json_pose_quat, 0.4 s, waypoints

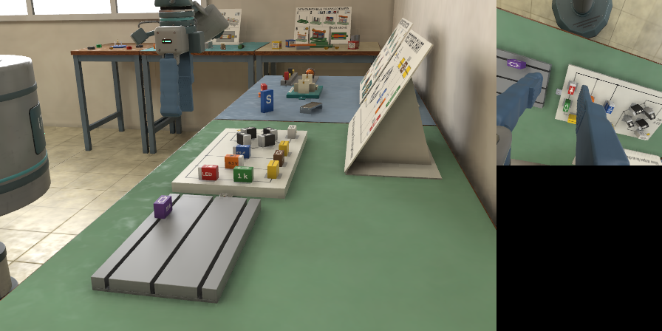R 432 -154 162, 1 0 -100, 54 84 1, 60. Base. Camera 221 -1076 356, 33 89 -32, 94 -35 -2
{"arm": {"position": [0.432, -0.154, 0.162], "rotation": [0.006, 0.280, 0.960, 0.003], "gripper": 0.060}, "base": [0.000, 0.000, 0.000]}

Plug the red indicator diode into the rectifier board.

{"arm": {"position": [0.411, -0.139, 0.183], "rotation": [0.002, 0.280, 0.960, 0.003]}}
